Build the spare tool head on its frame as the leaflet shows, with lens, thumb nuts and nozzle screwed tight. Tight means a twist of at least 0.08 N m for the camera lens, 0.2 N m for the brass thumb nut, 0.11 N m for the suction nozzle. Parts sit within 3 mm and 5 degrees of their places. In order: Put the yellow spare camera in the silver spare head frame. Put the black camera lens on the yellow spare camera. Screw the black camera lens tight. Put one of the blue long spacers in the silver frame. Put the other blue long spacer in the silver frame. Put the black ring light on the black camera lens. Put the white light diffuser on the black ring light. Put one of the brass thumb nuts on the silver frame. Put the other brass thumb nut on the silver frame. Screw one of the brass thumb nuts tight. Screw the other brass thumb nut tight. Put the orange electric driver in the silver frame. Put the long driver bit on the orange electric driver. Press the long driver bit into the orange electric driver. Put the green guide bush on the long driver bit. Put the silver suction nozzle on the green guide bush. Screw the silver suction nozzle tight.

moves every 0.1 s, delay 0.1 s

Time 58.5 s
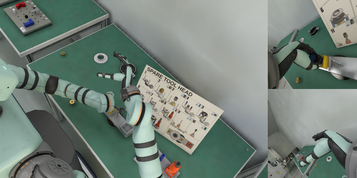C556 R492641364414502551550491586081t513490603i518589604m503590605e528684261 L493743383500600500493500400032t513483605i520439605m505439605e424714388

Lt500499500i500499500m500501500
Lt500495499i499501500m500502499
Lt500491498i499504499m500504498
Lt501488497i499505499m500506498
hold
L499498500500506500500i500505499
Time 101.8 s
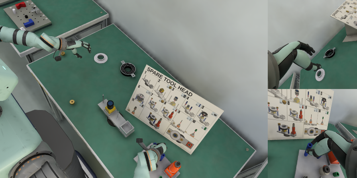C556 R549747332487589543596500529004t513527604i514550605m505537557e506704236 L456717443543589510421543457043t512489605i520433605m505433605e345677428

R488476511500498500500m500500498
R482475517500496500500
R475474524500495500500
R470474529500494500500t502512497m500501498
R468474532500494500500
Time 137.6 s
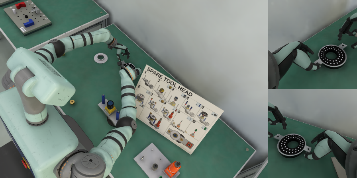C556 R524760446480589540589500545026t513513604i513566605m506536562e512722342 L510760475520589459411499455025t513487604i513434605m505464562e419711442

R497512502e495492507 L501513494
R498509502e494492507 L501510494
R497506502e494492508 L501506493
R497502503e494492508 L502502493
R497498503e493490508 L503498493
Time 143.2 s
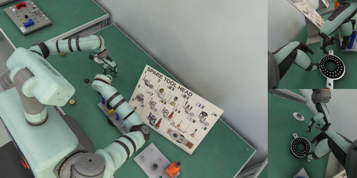C556 R484748414488599506542499591026t513513604i513566605m505537563e527719333 L490748432492592463402500521025t512486604i513434605m505464562e399716442

R487503500497483491500 L507504495502520499500
R488503500498484492500 L507504495501519499500
R488503500498484492500 L507504495501519500500
R488504500499485492500 L507504495502518500500
R489503500499486493500 L507504495502517500500
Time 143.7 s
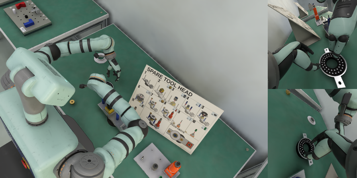C556 R478751415505600500511499599026t513513604i513566605m505537563e525715337 L494751430480593470417500556025t512486604i513434605m505464562e413717441

R489502500499487493500 L506503495501517499500
R490503500500487493500 L505503495501516499500
R490503500501488493500 L505503496501515499500
R491502499501489494500 L504503496501515499500
R492502499501490494500 L504502496501514499500
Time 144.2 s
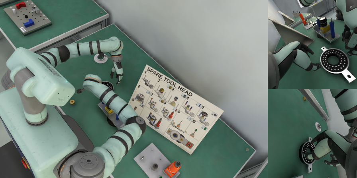C556 R473754416518598503486500599026t513513604i513566605m505537563e522714340 L497754428474594479438501579025t512486604i513434605m505464562e425715439

R492502499501490494500 L504502496501513499500
R492501500501491495500 L504502497502512499500
R493501499501492496500 L503501497501512499500
R494502498501493496500 L502500497501511499500
R495501499501494496500 L502500497501509499500
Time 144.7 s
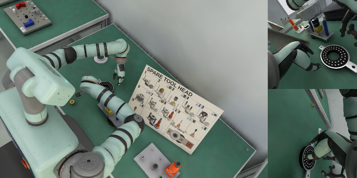C556 R469756416527596509470500595026t513513604i513566605m505537563e521713341 L499756428471595487459501591025t512486604i513434605m505464562e435714435

R497499499501496498500
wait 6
R500499499
hold
hold
hold
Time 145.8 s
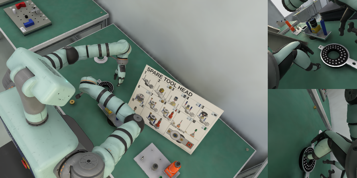C556 R468756416529595511465500594026t513513604i513566605m505537563e520713342 L500756428471595489465500594025t512486604i513434605m505464562e437713434

R501503499 L498503498
R503508500 L497508498
R504512500 L496512498
R504514501 L495514497
R504513501e500503499 L495514497
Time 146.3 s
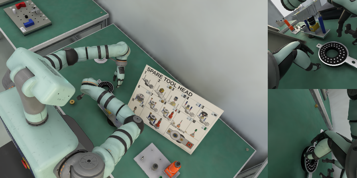C556 R469761417529595511465500594026t513513604i513566605m505537563e520715341 L498761427471595489465500594025t512486604i513434605m505464562e437715434

R504511500 L496511497
R504508500 L496507497
R504504500 L495504497
R505501500 L494501497
R505499500 L495499497
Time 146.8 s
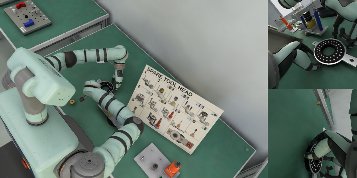C556 R472766418529595511465500594026t513513604i513566605m505537563e520717340 L496766426471595489465500594025t512486604i513434605m505464562e434719433

R504499500 L495498497
R505498501 L495498497
R505498501 L495499497t502500501
R505499500t497501500 L495499497
Lt505500501i501502501
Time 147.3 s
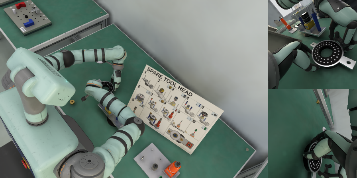C556 R473766418528595511465500594027t516512605i514567605m505537563e521716340 L494766426472595489465500594027t509488604i511433605m505464562e432720434

Rt495501500i498498500 Lt507499501
R504499500t494501500 Lt508498501i502504501
Rt493501500 Lt509498500i503504500
Ri497497500 Lt510498500i503505500
R504497500t492502499 L497498498t510497500
R504495500t491502499 L497495498t511497500
R504490500i498496500 L497491498t512496500i503506500
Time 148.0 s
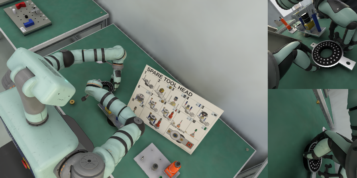C556 R473766419528595511465500594027t516512605i513567606m505537563e521716340 L494765425472595489465500594028t509489604i512432606m505464562e431720434

R504486499t491502499 L496488498
R505483499t491502499 L496484498t512496500
R506481500t490503499 L497482498t513495500i503507499
R506479500i498496499 L497480498
R505478500i497495499 L497479498
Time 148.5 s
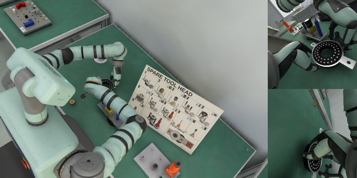C556 R473758418528595511464500593027t515512604i513567606m505537563e523713340 L494758425472595489465500594028t510489604i512433605m505464562e430716436

R505480500t489504499 L496481498t513494499
R506483501 L496485498t513493499
R506488501 L496489498i502507500
R506492500 L497493498t513492499
Rt489505499i498495499 Lt514492499i503508500
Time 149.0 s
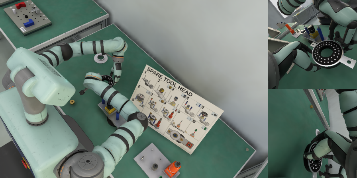C556 R473750418528596511464500593028t514511605i513566606m505537563e524708342 L494750426472595489465500594028t511489604i513433605m505464562e430712439

L496499497
L496499497t514492499
Rt489506498i498495499 Lt514491499i503509499
Rt489507498 Li502509499
R507493501e500495498 L496494497e500496499
R507485501501501498500i498494499e498490496 L496486497t514490499e499484498
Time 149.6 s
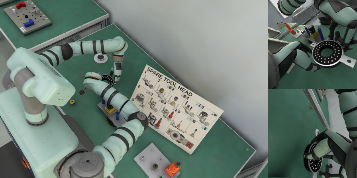C556 R473750418528596511464500593028t513511605i513566605m505537563e524708342 L494749426472595489465500594028t512489604i513433605m505464562e430711439

R506477500t489508498e495484494 L496478497501500500500i502509500e499474496
R506473499e495481493 L495474496t514489499e499470495
R506473500e495480493 L495474496e500471494
R507476501e495480494 L496478498t514488499e501475493
R507478501t489509498e495480494 L497480498i503510499e501477493
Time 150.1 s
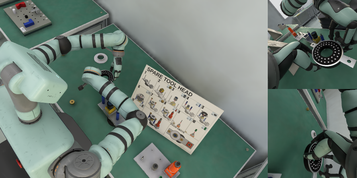C556 R473738418528595511465499593028t513511605i513566605m505537563e521699339 L494737425472596490465500594028t512489605i512434606m505464562e430697437

R507480501i498493500e495482494 L497482498e501478493
R507480501t489509497e495482494 L496482497t515487498e501478493
R507480500e495482494 L496481497e502479493
R507483500t489510497e495485494 L496485497500500501500e502481492
R507490500e495492495 L496493497t515486497e502488493
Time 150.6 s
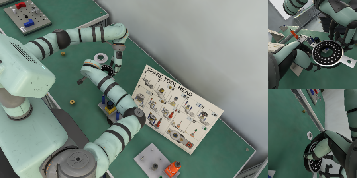C556 R473727418528595511465499594027t513512604i512567606m505537563e518689336 L494726426472595490465500594027t512489605i513434606m505464562e431684433

R508497501500501499500i499492499e497499497
Re500502499 Li502510498
Lt515486497
Rt488511498 Lt515485497
hold
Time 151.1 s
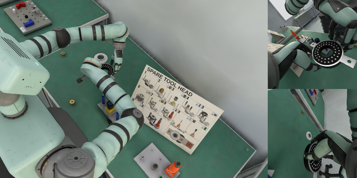C556 R473725418528595511465499594027t513512604i513566606m505537563e516688335 L494725426472595489466500594027t512489604i513434605m505464562e432681431

hold
Rt488512497 Lt515485497 B497502500
R507498500 Lt515484497 B487507499
Ri498492498 Li503511499 B475513498
Rt488512497 B470516498
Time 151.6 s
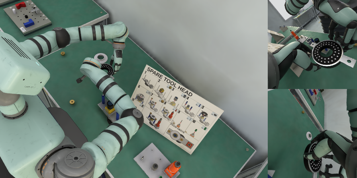C556 R472725418527596511465499594027t513512605i513566606m505537563e514687334 L493725425471595490466500594027t512488604i512434605m505464562e429681431

Rt488513497 B475514498
Ri499491499 B487508499
Lt515484497
Li503512499
Lt516483496
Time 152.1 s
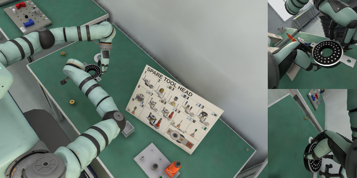C556 R457724415529595511465500594027t513512604i513567605m505537563e503687331 L479723422473596490466500594027t512488604i513434605m505464562e420680428

Ri499490499
Rt487514497 Li502512499
Li502513499
Rt487514496 Lt516483497
Rt487515496
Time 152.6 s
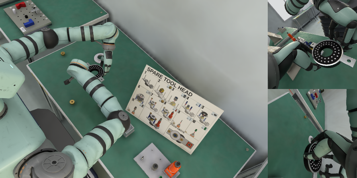C556 R459725415528595511466499594027t513512605i513566605m505537563e503687332 L481724422472595490466500594026t513487604i513433605m505464562e419681429

Ri499490499
hold
Ri499489499
Lt516482496i503513498
hold
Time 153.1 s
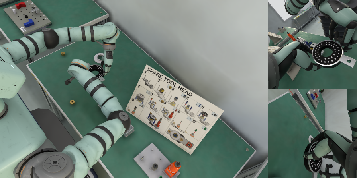C556 R460725415528595511466499594027t513512605i513566605m505537563e503688332 L482724423472595490466500594026t512488605i513434605m505464562e419681429

Rt488515496i499489498
hold
Li503513498
R508499499t488516496 L497501495t516481496
R509499496i499488498 L498501493
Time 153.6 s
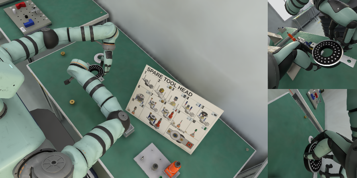C556 R460725415528595511466499594027t513512605i513566605m505537563e503688332 L481724423472595490466500594026t512488605i513434605m505464562e419681429

R512500492 L501502489t515481496
R515501488 L504503484500499501500
R518502483500500499500t489516496 L506504479i502514499
R520503479 L508505476
R522504477500500498500 L510506474
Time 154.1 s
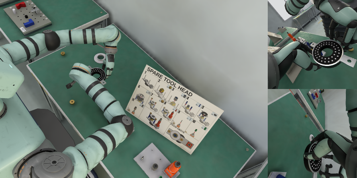C556 R463726410527596511465499594027t513512605i513566605m505537563e507689327 L485726417471595489466500594026t513488605i513434605m505464562e422682427

R522505476i499487498 L511505472500499500500t514481496i502514498
R522504476 L511505472
R522503476499500498500t489517496 L510505472
R522504475 L510505472t514480496
R522503475500500498500 L511505472500498500500t514480495
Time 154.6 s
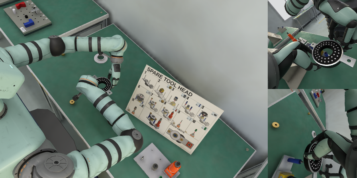C556 R472729396528595511464499593027t513512605i513566605m505537563e516692314 L493729404472595489465500594026t512488605i512434606m505464562e428684421

R522503476 L511504471
R522502476500500499500t490517496 L511504471i503514497
R521504478i499486498 L510506473i504514497
R519507480 L508508476
R515510487i500486498 L504511482
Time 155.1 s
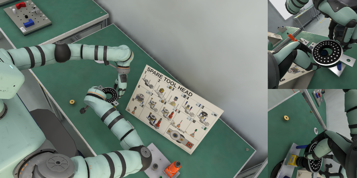C556 R480732383527596512463499593027t513512605i512566605m505537563e523693299 L501731391472595489464500593025t512486604i512434605m505464562e436686413

R511512493 L501513488t514482496i503515498
R509509498 L498511493
R507505501500500498500 L496508496
R506502502t490518496 Lt514483496i503516498
hold
